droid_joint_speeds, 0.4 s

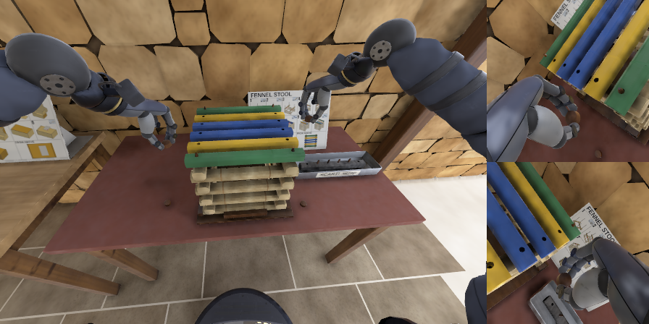R joints 96 51 -71 97 86 -78 17, 579 -211 316, 0 0 -100, 87 49 0, 16, tips 15 30 124, 24 61 126, 6 61 125, -10 43 56, -22 42 51. L joints 112 62 -85 122 88 -76 41, 469 196 310, 0 0 -100, -92 38 0, 16, tips 15 -30 124, 24 -61 125, 7 -62 125, -10 -43 56, -22 -42 51. Torso joints 607. Base. Head -1 45. Camera 131 -1 570, 71 -1 -71, -2 -100 0

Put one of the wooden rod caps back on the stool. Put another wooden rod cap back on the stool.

[0.23, -0.72, -0.21, -0.74, -0.41, -0.12, 0.61, 0.99, 0.000, 0.000, 0.000, 0.000, 0.000, 0.000, 0.000, 0.000, 0.000, 0.000, 0.000, 0.000, 0.000, 0.000, 0.000, 0.25, -0.49, 0.01, 0.08, -0.10, -0.50, 1.15, 0.99, 0.000, 0.000, 0.000, 0.000, 0.000, 0.000, 0.000, 0.000, 0.000, 0.000, 0.000, 0.000, 0.000, 0.000, 0.000, -0.001, 0.000, 0.000, 0.000, 0.00, 0.00]
